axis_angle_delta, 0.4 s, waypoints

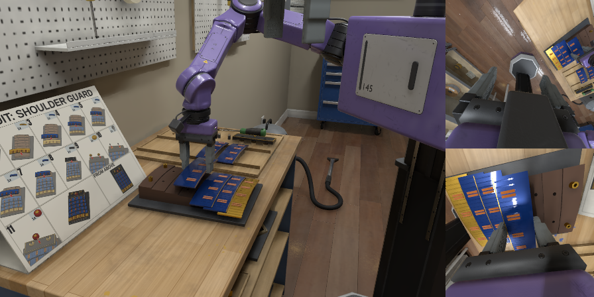R 515 -204 86, 0 -1 -100, 79 -62 0, 56. L 484 158 434, 0 0 -100, 0 -100 0, 94. Base. Camera 762 610 462, -34 -87 -36, -93 36 1

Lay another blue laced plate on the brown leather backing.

right position: 0.1 1.6 -1.7; rotation: 0.80 -0.56 0.20 0.3; gripper: 4.4
left position: 0.0 -0.1 0.0
base: 0.0 0.0 0.0
